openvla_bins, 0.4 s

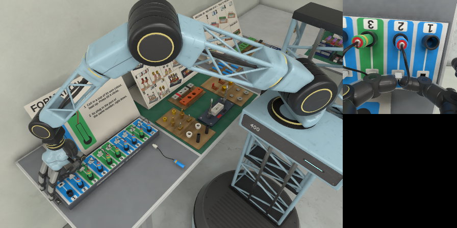R -389 231 991, -1 74 67, -64 51 -57, 3, tips 0 -16 157, 30 95 176, 0 10 160, -30 95 176. Base. Camera 915, 1 -71 -70

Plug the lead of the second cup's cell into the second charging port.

129 125 125 128 128 128 0 128 128 128 128 128 128 128 128 128 128 128 128 128 128 128
